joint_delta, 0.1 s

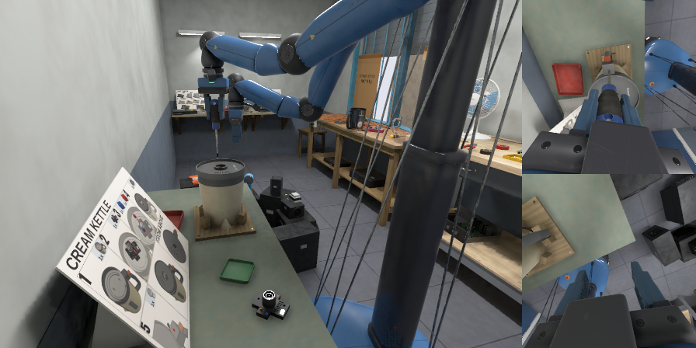R joints 29 13 99 0 -112 -21, 455 -420 244, 0 0 -100, -14 -99 0, 65. L joints -45 55 49 0 -104 -56, 531 -231 366, 0 0 -100, -98 19 0, 33. Torso joints 842. Base. Camera 480 739 507, -10 -93 -35, -99 11 1

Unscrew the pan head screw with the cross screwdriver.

R500500501500500500500 L500501500501500500467 B500500500
